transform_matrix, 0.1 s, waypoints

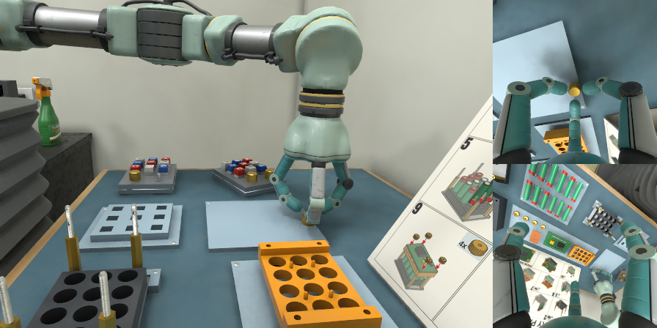R 419 -293 1076, 0 0 -100, 0 100 0, 142, tips 0 -82 147, 71 41 147, -71 41 147. L 622 -9 821, 0 0 -100, 96 27 0, 26, tips 0 21 133, 18 -10 133, -18 -10 133. Camera 456 -429 1025, 15 95 -28, 99 -15 4
right matrix: -1.000 0.000 -0.002 0.419 0.000 1.000 0.001 -0.293 0.002 0.001 -1.000 1.076; gripper: 0.142; thumb: 0.000 -0.082 0.147; index: 0.071 0.041 0.147; middle: -0.071 0.041 0.147
left matrix: -0.266 0.964 0.000 0.622 0.964 0.266 -0.001 -0.009 -0.001 -0.001 -1.000 0.821; gripper: 0.026; thumb: 0.000 0.021 0.133; index: 0.018 -0.010 0.133; middle: -0.018 -0.010 0.133

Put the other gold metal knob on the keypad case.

right matrix: -1.000 0.000 -0.002 0.419 0.000 1.000 0.000 -0.292 0.002 0.000 -1.000 1.076
left matrix: -0.256 0.967 0.000 0.622 0.967 0.256 0.001 -0.009 0.001 0.001 -1.000 0.821; index: 0.018 -0.010 0.132; middle: -0.018 -0.011 0.133
